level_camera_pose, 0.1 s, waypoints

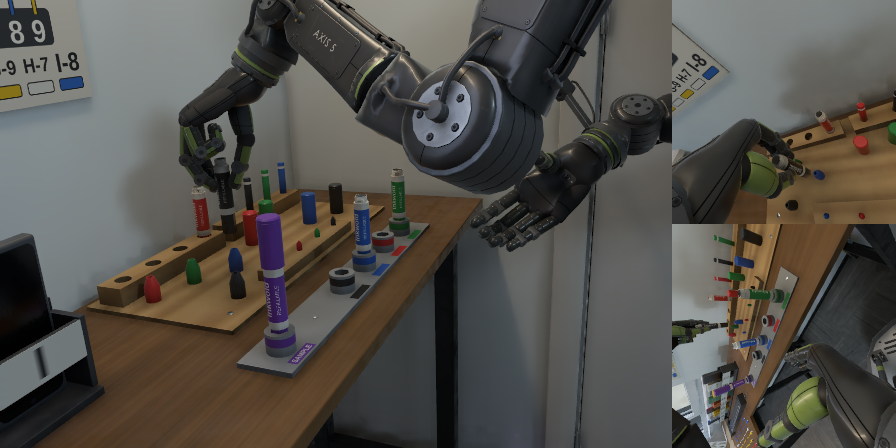R 199 212 743, -67 -8 -74, -49 79 37, 96, tips 15 -12 123, 21 106 124, 4 106 125, -13 107 122, -28 104 102. L -151 173 753, -1 100 0, 100 1 -10, 10, tips 15 -34 124, 24 -59 126, 7 -58 125, -10 -43 56, -22 -42 51. Camera 1045, -2 30 95, 100 6 0
R550553436433492426451579537096t500500500i500500500m500500500r500500500l500500500 L462543438499600500600501490010t500500500i500500500m500500500r500500500l500500500

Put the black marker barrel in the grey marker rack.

R550553436433493426450578537096 L476544431500600500600500493000t503480493i498512496m499508496
